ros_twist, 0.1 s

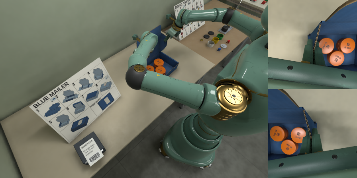R 575 -135 193, 37 11 -92, 24 -97 -2, 2. L 575 129 190, 37 -10 -92, -22 -97 2, 2. Base. Camera 108 635 868, 39 -39 -83, -69 -72 1

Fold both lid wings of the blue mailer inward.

right_twist: {linear: {x: -0.003, y: 0.028, z: 0.000}, angular: {x: -0.06, y: 0.04, z: -0.68}}
right_gripper: {position: 0.000}
left_twist: {linear: {x: 0.000, y: -0.027, z: -0.002}, angular: {x: 0.07, y: 0.01, z: 0.69}}
left_gripper: {position: 0.000}
cmd_vel: {linear: {x: 0.000, y: 0.000}, angular: {z: 0.00}}
